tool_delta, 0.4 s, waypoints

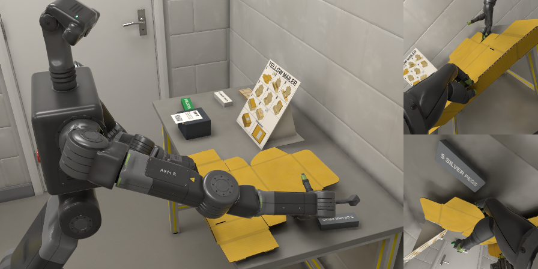R 288 919 1165, -13 3 99, 1 100 -3, 96, tips 15 -12 123, 21 108 123, 4 106 125, -13 107 121, -28 104 102. L -63 944 1239, 25 97 3, -96 25 -12, 0, tips 15 -38 124, 21 -51 126, 3 -49 125, -13 -45 120, -28 -49 109. Base. Camera 1802, -1 51 86, 100 3 0

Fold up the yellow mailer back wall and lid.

R500500501t500500500i500497501m500500501r500501501l500500500 L500500503499500500500t500471487i497523488m501503498r502505497l500500500 B500500500
